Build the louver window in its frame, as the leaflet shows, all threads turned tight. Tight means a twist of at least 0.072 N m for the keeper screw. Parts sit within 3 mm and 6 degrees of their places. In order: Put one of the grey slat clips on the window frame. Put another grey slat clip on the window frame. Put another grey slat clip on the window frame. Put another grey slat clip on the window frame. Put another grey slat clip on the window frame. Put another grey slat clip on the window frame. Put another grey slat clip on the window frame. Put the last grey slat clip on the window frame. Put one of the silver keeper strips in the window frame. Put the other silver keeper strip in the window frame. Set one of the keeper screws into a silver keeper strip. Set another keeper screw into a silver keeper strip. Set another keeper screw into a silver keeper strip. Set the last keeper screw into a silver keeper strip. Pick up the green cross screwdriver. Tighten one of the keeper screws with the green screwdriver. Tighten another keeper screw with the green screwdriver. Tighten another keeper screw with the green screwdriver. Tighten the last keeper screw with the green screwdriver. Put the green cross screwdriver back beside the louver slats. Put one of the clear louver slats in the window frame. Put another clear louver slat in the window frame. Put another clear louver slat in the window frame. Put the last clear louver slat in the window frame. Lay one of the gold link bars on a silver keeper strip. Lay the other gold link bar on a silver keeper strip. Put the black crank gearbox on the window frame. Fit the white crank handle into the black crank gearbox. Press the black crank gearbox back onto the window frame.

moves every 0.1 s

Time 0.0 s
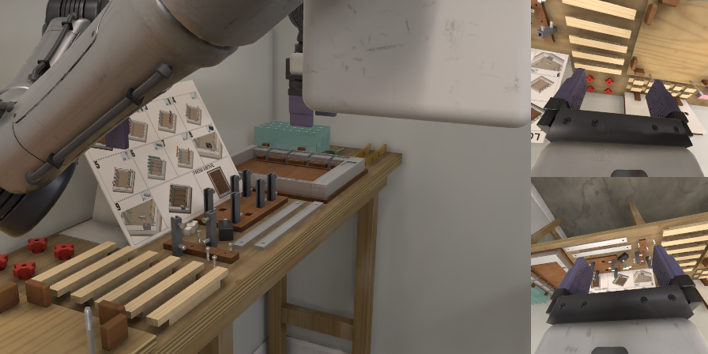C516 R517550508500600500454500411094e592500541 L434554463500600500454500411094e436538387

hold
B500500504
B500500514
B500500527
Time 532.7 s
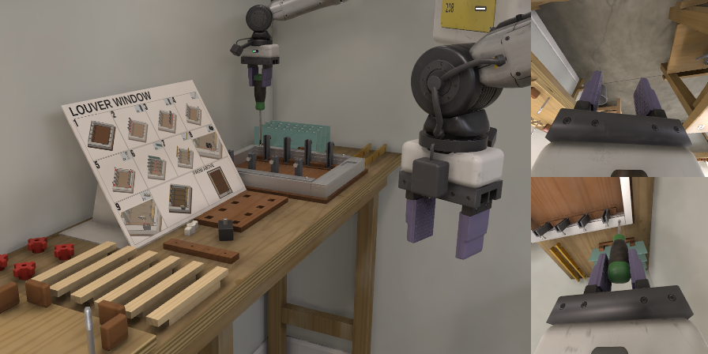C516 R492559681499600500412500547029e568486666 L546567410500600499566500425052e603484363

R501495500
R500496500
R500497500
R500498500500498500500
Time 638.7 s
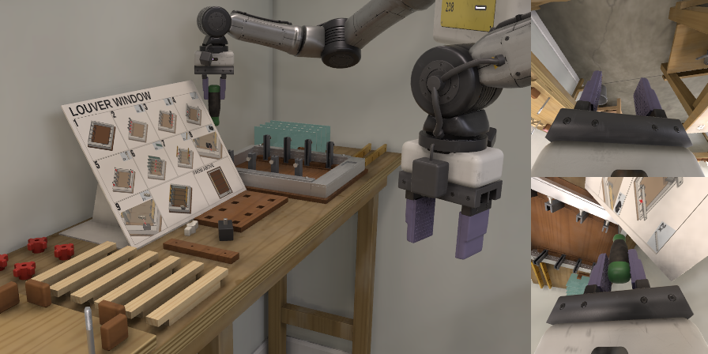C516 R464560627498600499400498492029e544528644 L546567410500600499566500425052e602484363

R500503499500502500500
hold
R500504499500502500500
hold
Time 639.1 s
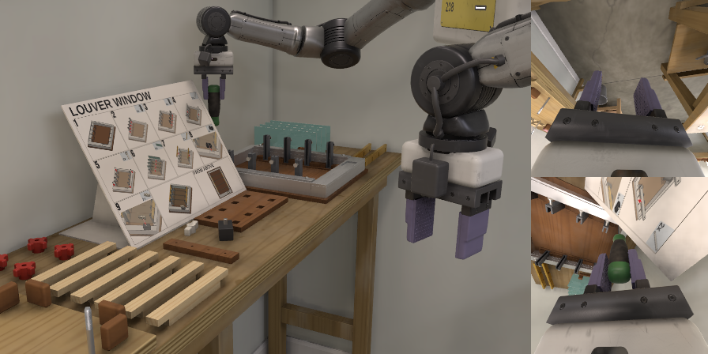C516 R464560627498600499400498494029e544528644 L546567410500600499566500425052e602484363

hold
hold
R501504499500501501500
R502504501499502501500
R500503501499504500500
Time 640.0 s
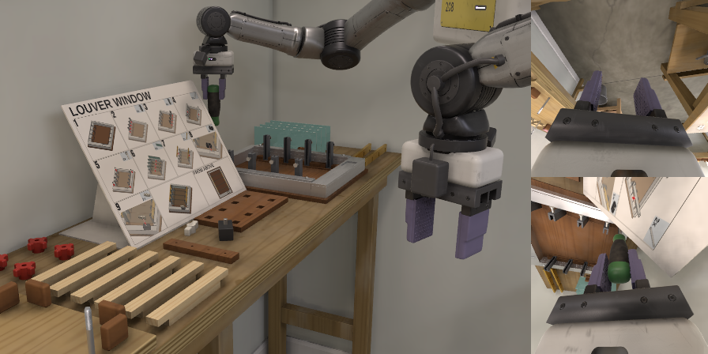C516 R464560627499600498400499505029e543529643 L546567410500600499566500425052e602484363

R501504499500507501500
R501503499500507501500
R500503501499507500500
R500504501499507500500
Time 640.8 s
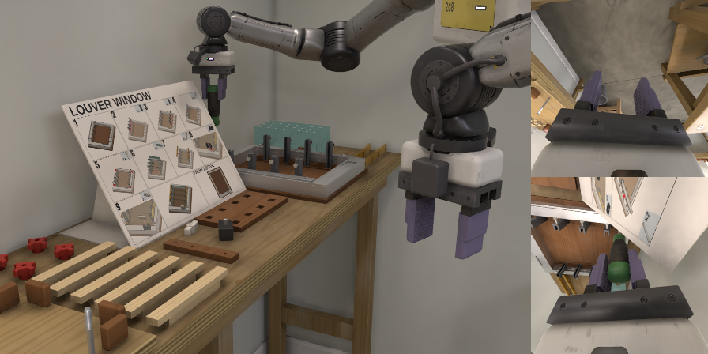C516 R464560627498600498402499519029e543530643 L546567410500600499566500425052e602484363

R501503499500503501500
R501504499500503501500
R500504499500503500500
R500503499500503500500
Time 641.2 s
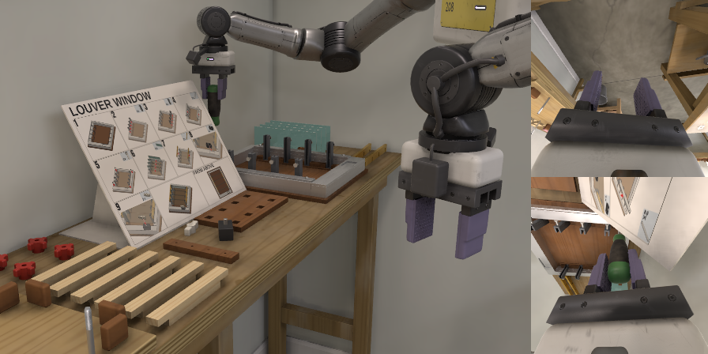C516 R464560627498600498403499522029e544530642 L546567410500600499566500425052e602484363

R500503499500503500500
R501504499500503501500
R500504499500503500500
R500503499500503500500
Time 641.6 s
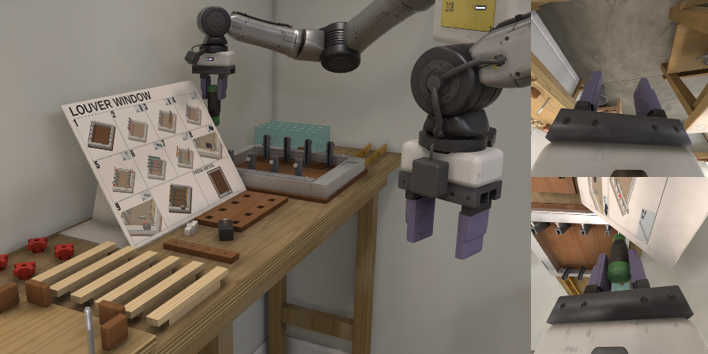C516 R464560627498600499403499526029e544530642 L546567410500600499566500425052e602484363

R500503499500503500500
R501504499500503501500
hold
R500503499500503500500
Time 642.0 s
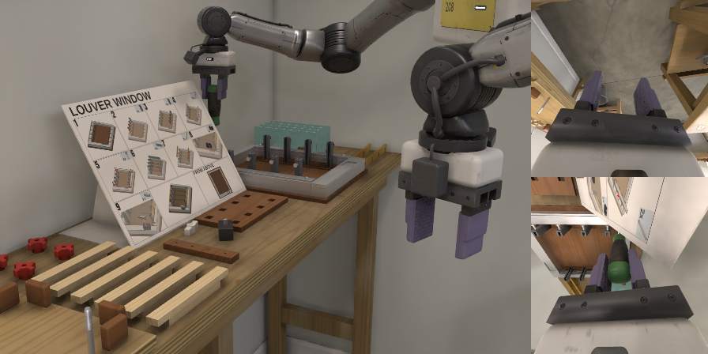C516 R464560627498600499404498528029e544530642 L546567410500600499566500425052e602484363

R500503499500503500500
R500503499500503500500
R501504501499505501500
R500503501499506500500
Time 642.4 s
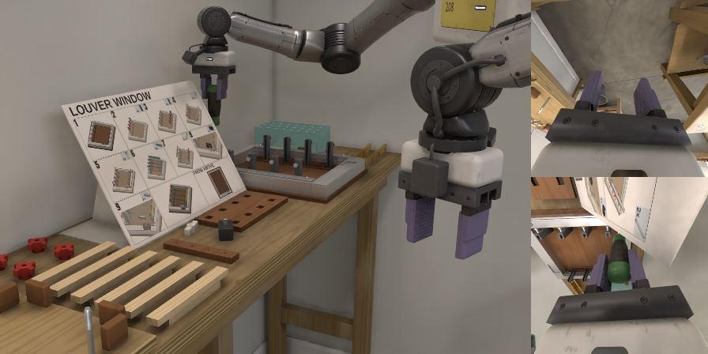C516 R464560627498600498406499534029e544531642 L546567410500600499566500425052e602484363

R500503499500505500500
R500504498501504500500
R501504499500503501500
R501503499500503501500
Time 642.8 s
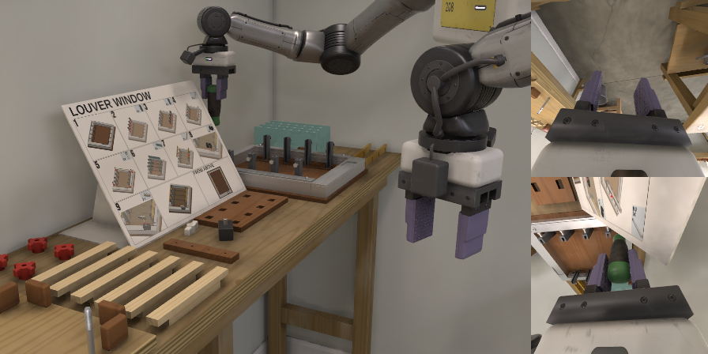C516 R464560627498600499407499538029e544531641 L546567410500600499566500425052e602484363

R499503499500503500500
R500503499500503500500
R499504501499503500500
R501504501499503501500
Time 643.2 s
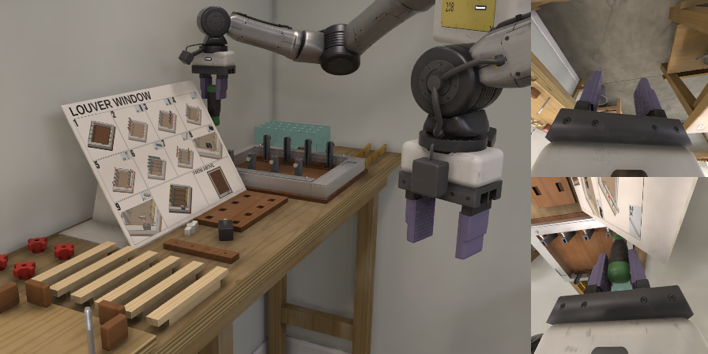C516 R464560627499600498409500541029e543531641 L546567410500600499566500425052e602484363

R501503499500503501500
R501503498501503501500
R499503499500503500500
R499504499500503500500
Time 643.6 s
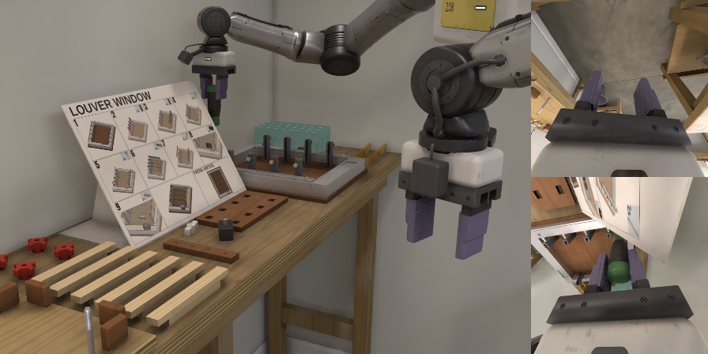C516 R464560627498600499410499544029e543532641 L546567410500600499566500425052e602484363

R499503499500503500500
R501503499500503501500
R501503499500503501500
R501504499500503501500
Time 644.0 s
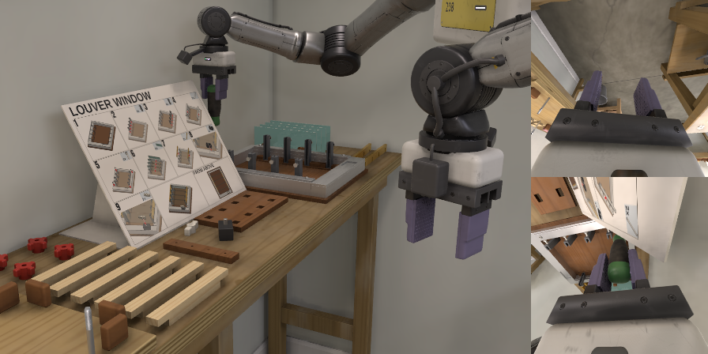C516 R464560627498600499412499547029e543532641 L546567410500600499566500425052e602484363

R499503501499503500500
R499503501499503500500
R501504499500504501500
hold
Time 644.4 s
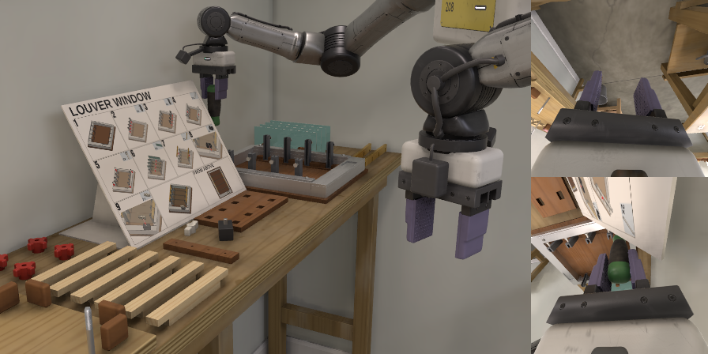C516 R464560627498600498414499551029e543532641 L546567410500600499566500425052e602484363

R501504499500502501500
hold
R499504499500501500500
hold
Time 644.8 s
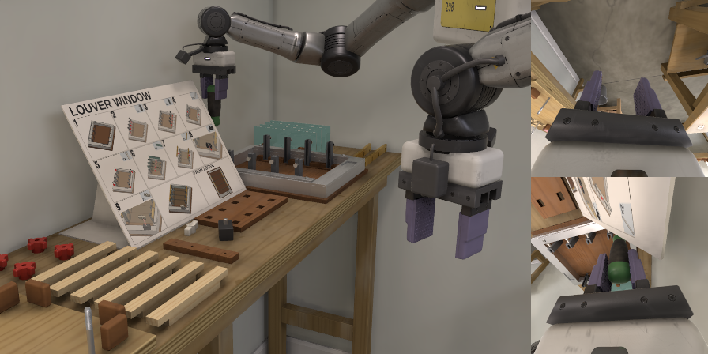C516 R464560627498600498414499551029e543532641 L546567410500600499566500425052e602484363

hold
hold
hold
hold
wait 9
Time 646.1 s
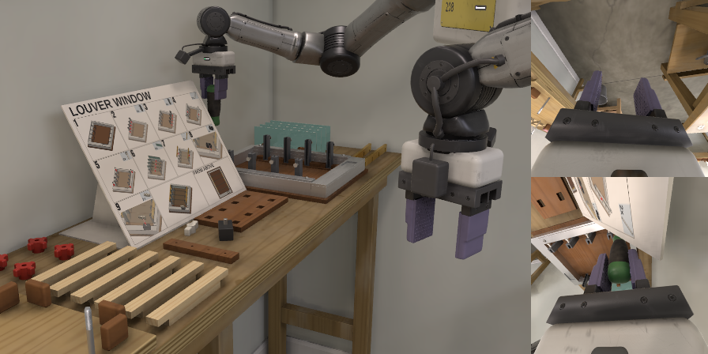C516 R464560627498600498414500551029e543532640 L546567410500600499566500425052e602484363

hold
hold
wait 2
R501503499500501501500
R501504499500503501500
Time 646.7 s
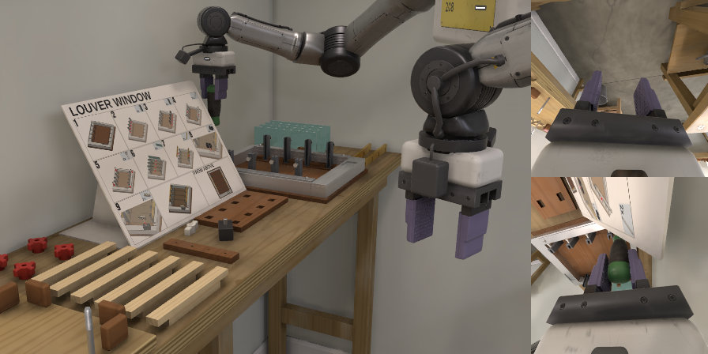C516 R464560627498600498415499552029e543533640 L546567410500600499566500425052e602484363

R499503499500505500500
R500504499500506500500
R501503499500506501500
R501504499500504501500
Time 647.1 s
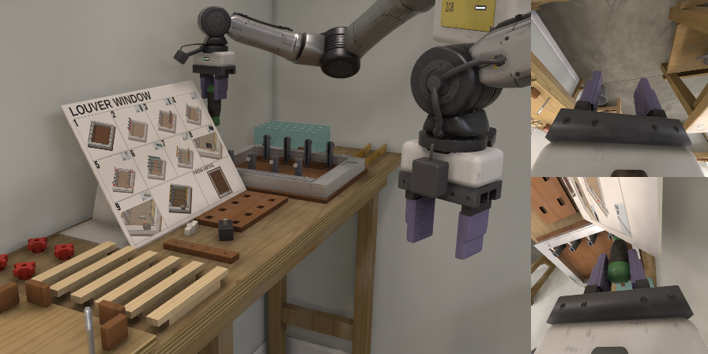C516 R464560627498600499419499558029e543533640 L546567410500600499566500425052e602484363

R499503499500503500500
R499503499500503500500
hold
R501504501499503501500
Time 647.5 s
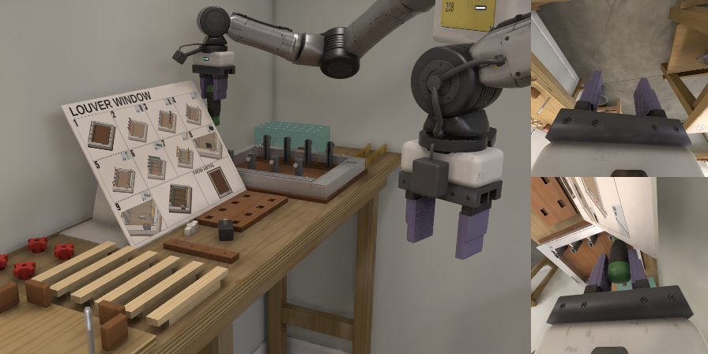C516 R464560627498600499420499560029e543533640 L546567410500600499566500425052e602484363

hold
R501503499500503501500
hold
R499504500500502500500
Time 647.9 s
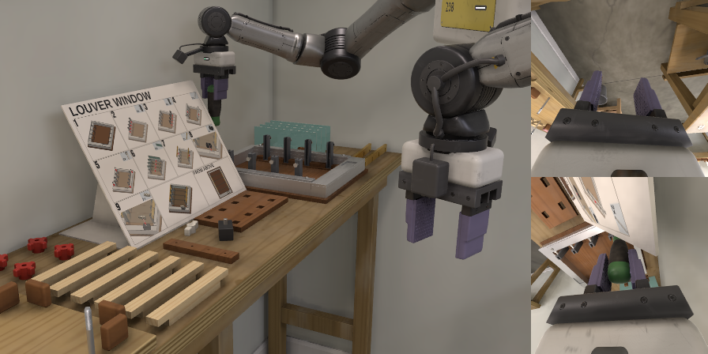C516 R464560627498600499422499562029e544534640 L546567410500600499566500425052e602484363

R499504499500503500500
hold
R501503500500503501500
R501503499500505501500
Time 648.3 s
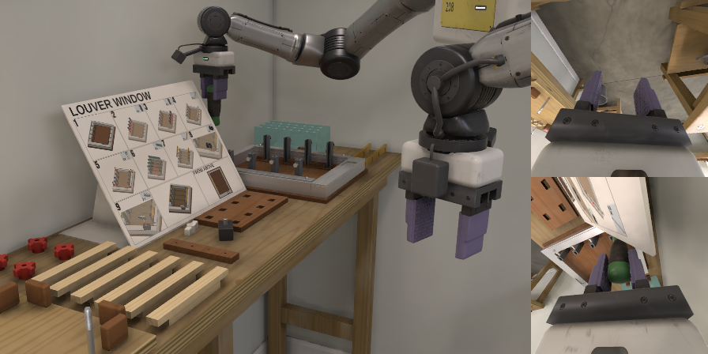C516 R464560627498600498424500565029e543534639 L546567410500600499566500425052e602484363

R501504499500505501500
R499504500500503500500
R499504500
hold
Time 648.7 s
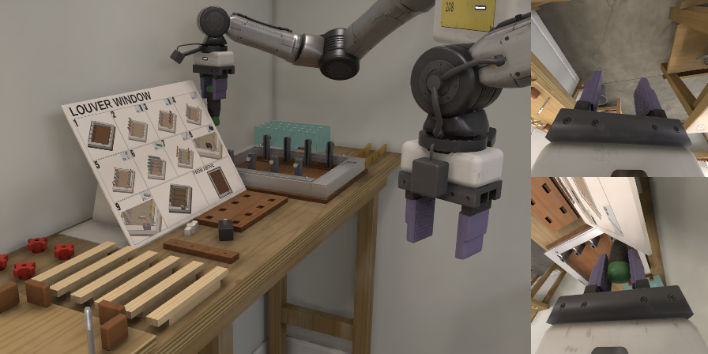C516 R464560627499600498426500567029e543534639 L546567410500600499566500425052e602484363

hold
R501499500500499501500
R501495500500496501500
R502486500500492501500e500488509
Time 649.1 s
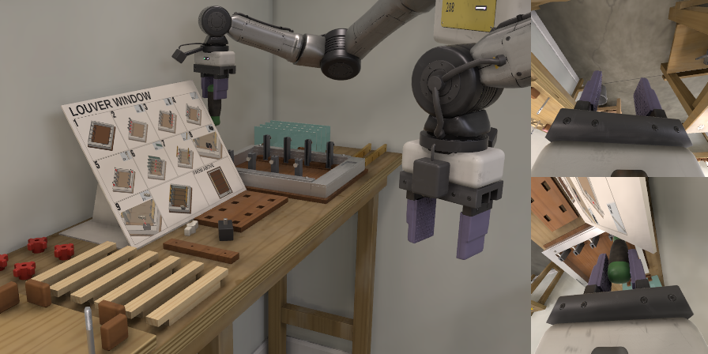C516 R464559627497600498423499564029e543534639 L546567410500600499566500425052e603484363

R501477501500489500500e498478514
R501472502500485500500e498471518
R503471499500483500500e498468519
R505476498500482500500e501469519
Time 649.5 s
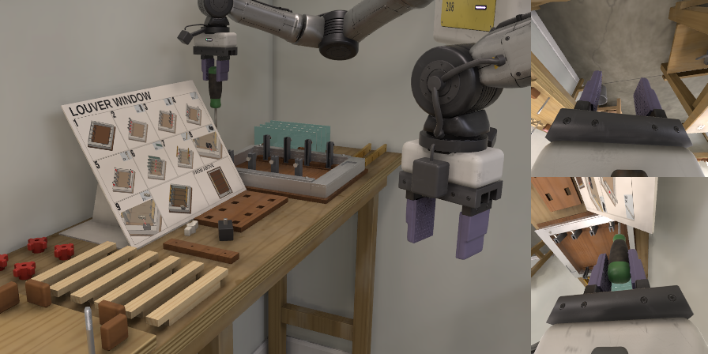C516 R465547627498600499411498545029e543523647 L546567410500600499566500425052e602484363

R508485496500481500500e505472517
R511493494500481500500
R513498493500481500500
R513501492500481500500
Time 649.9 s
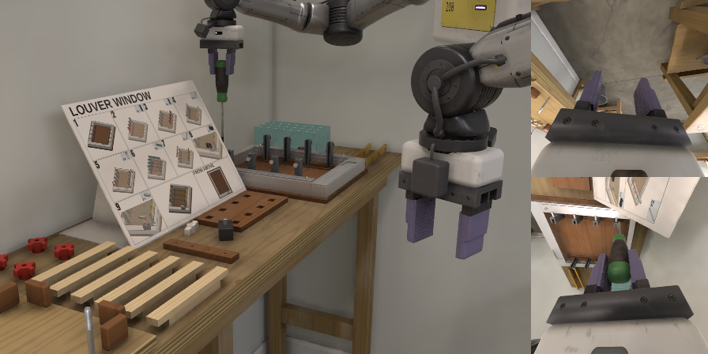C516 R470544624498600498402498518029e546515652 L546567410500600499566500425052e602484363

R513501493500481500500
R513500493500481500500
R512500493500481500500
R512500493500481500500
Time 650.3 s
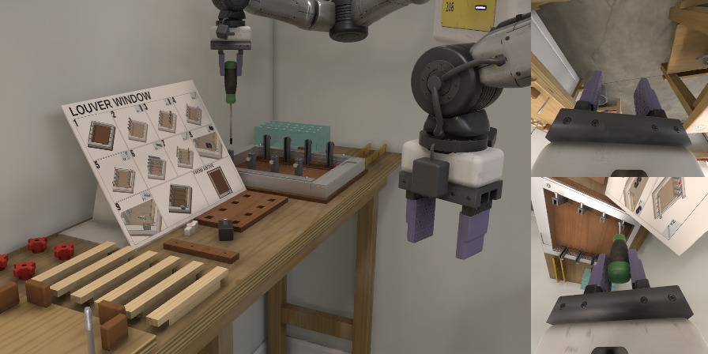C516 R476545621498600498401498490029e549513654 L546567410500600499566500425052e602484363

R513500494500481500500
R512500494500481499500
R512500493500481499500
R513500492500481500500
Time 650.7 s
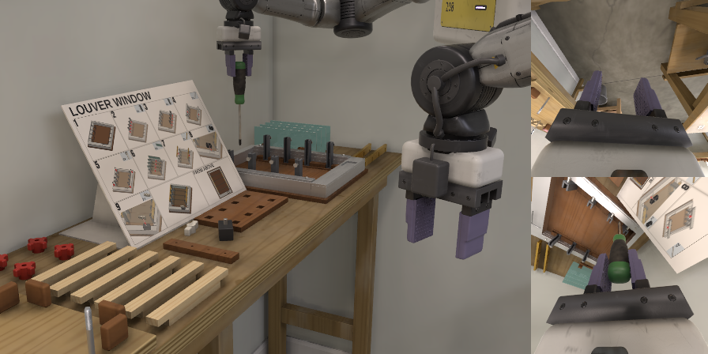C516 R481545618499600498407499462029e552511657 L546567410500600499566500425052e602484363

R513501493500481500500
R513500493500481500500
R513500492500481500500
R513500492500481500500
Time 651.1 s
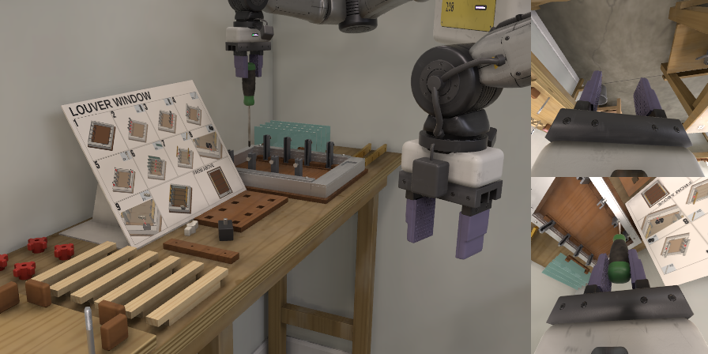C516 R487545615500600498422499438029e555508659 L546567410500600499566500425052e602484363

R513500492500481500500
R513500492500481500500
R514501493500481500500
R514501493500481500500
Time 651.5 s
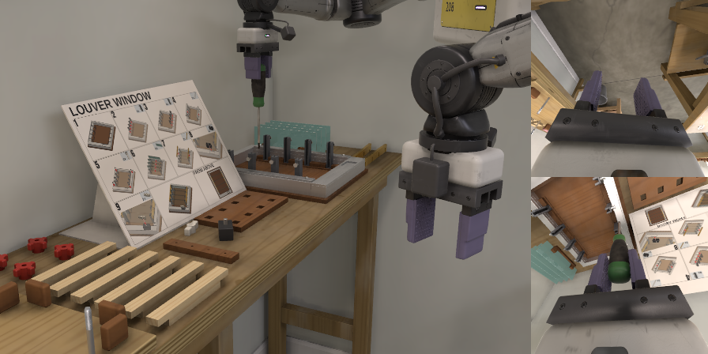C516 R493545612500600498443498418029e558505660 L546567410500600499566500425052e602484363

R513500493500481500500
R514500493500481500500
R514501493500481500500
R513500493500481500500
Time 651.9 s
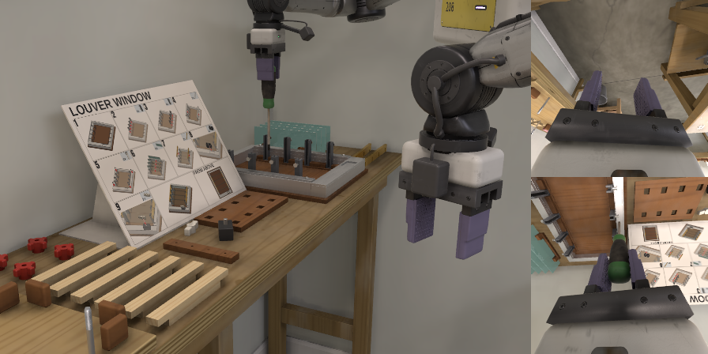C516 R498546609500600498468499405029e560502662 L546567410500600499566500425052e602484363

R513499493500481500500
R513500493500481500500
R513500493500481500500
R512500491501481500500
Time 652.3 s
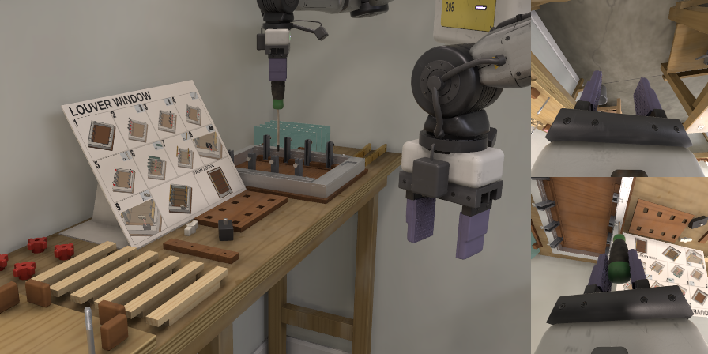C516 R504545606501600499496499400029e562499663 L546567410500600499566500425052e602484363

R512500492500481500500
R513500491500481500500
R513500493500481500500
R513500493500481500500
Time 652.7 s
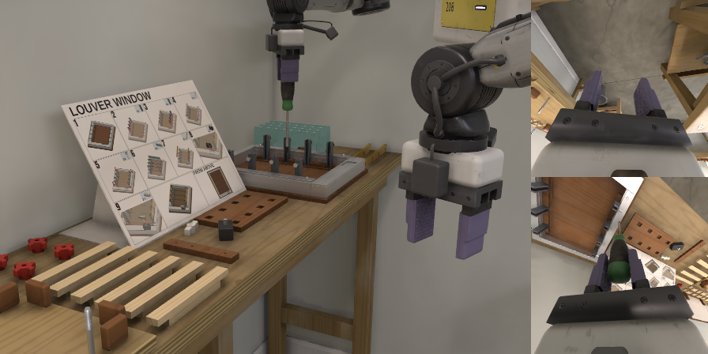C516 R509546602500600499525499403029e563498663 L546567410500600499566500425052e602484363

R514500493500481500500
R513500493500482500500
R512500493500482500500
R511500494500483500500
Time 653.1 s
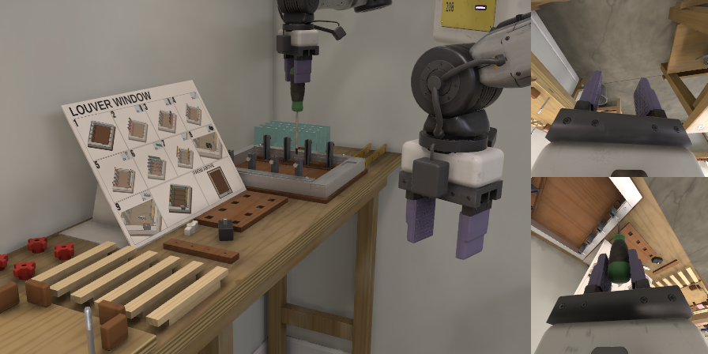C516 R515546599500600500550499413029e564496664 L546567410500600499566500425052e602484363

R511500495500485500500
R510500495500486500500
R509501496500487500500
R507506496500489500500
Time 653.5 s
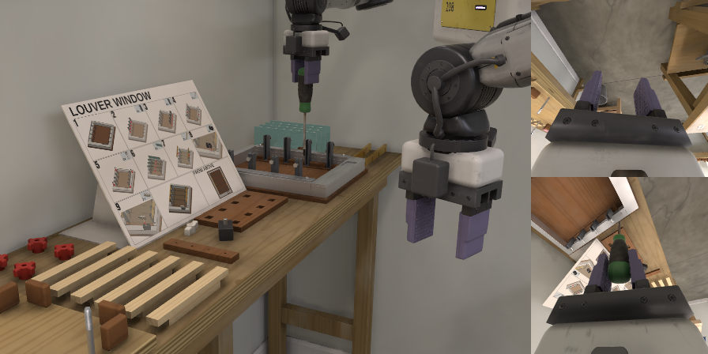C516 R519546597500600500567500425029e565494664 L546567410500600499566500425052e602484363

R505512497500492500500
R503516497500496500500
R501517498
R500515500
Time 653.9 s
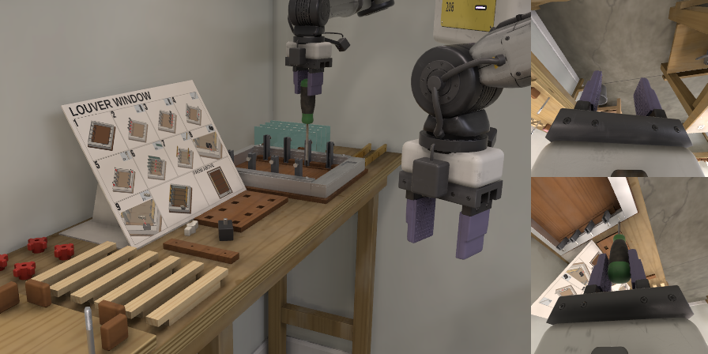C516 R520553596500600500570500429029e565497664 L546567410500600499566500425052e602484363

R500513501
R500510500
R501507499
hold
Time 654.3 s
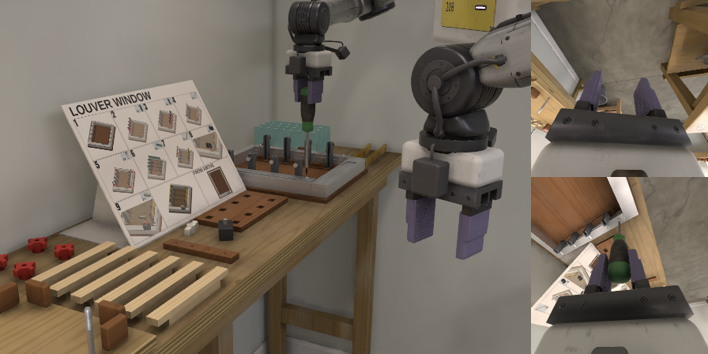C516 R520557596500600500570500429029e565500664 L546567410500600499566500425052e602484363

R500501500
hold
R500500500500499500500
hold
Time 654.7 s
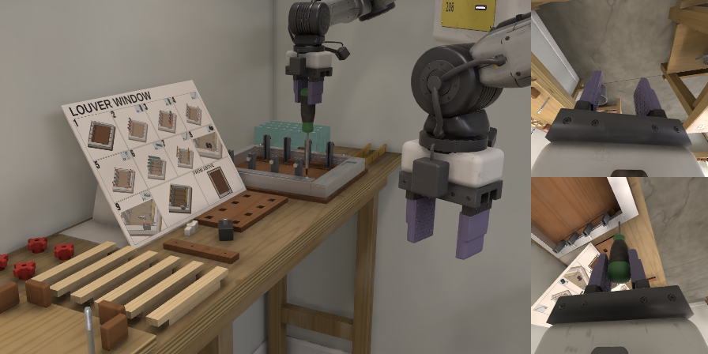C516 R520557596500600500571500430029e565500664 L546567410500600499566500425052e602484363

hold
R500500501
R499501502
R500503502
R500504500
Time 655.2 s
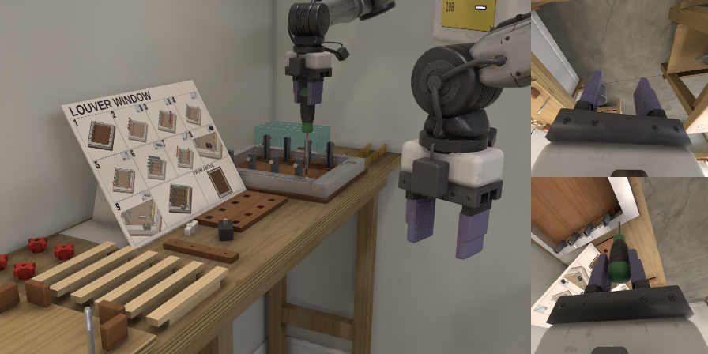C516 R520558597500600500571500430029e565499664 L546567410500600499566500425052e602484363

hold
hold
hold
hold
R500501500
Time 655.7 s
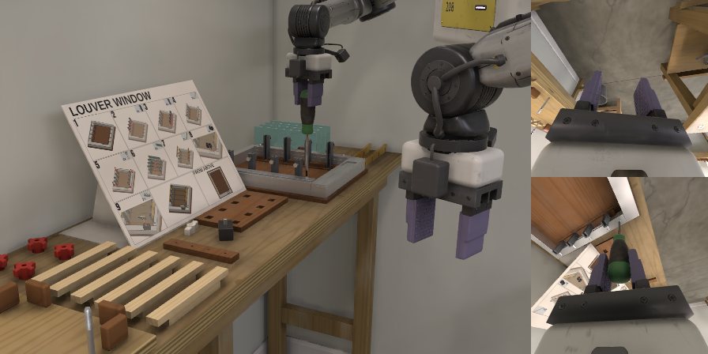C516 R520559596500600500571500430029e565500664 L546567410500600499566500425052e602484363

R500502500
R500503500
R500503500
R500503500
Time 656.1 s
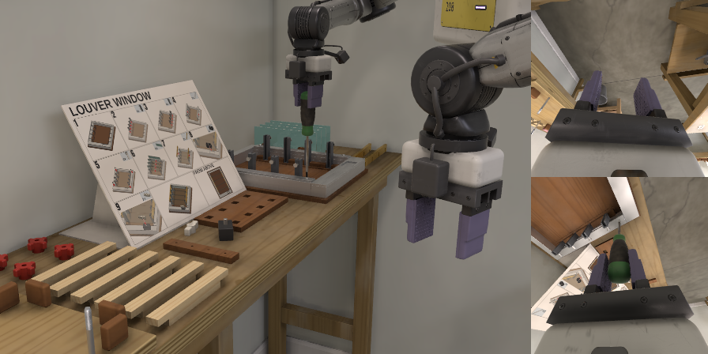C516 R520559596501600500571499430029e565501663 L546567410500600499566500425052e602484363

R500503500
R501503499501503501500
R501503499501505501500
R499503501500506500500
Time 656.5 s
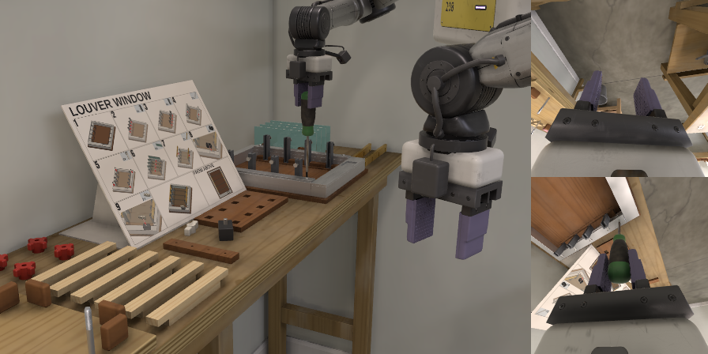C516 R520559596500600500568500427029e565501663 L546567410500600499566500425052e602484363

R499502500500506500500
hold
R501503499501503501500
hold
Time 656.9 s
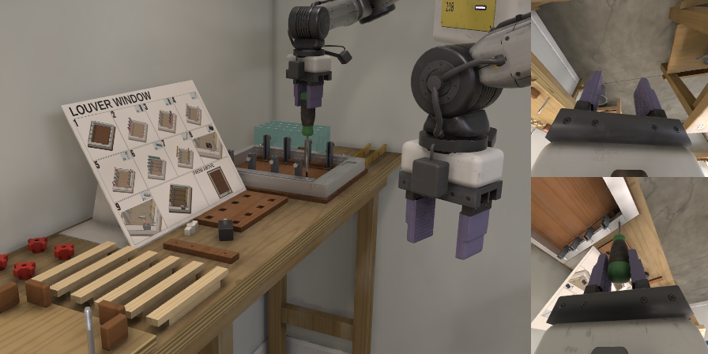C516 R520559596500600500564500423029e565502663 L546567410500600499566500425052e602484363

R499502500500502500500
R499502500500503500500
R500503500
R501503500500504501500
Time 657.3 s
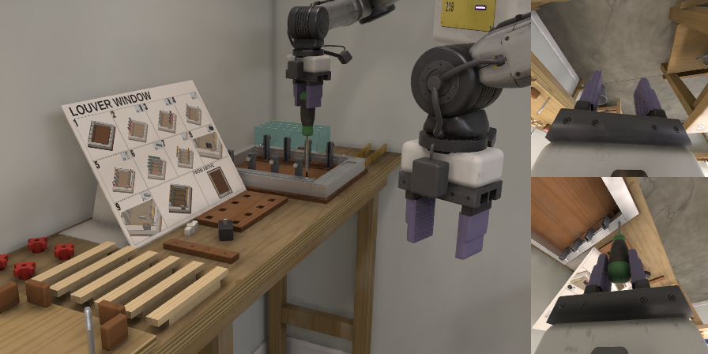C516 R520559596501600500562500422029e565502663 L546567410500600499566500425052e602484363

R501502500500505501500
R499502501500504500500
R500503500500503500500
R500503500
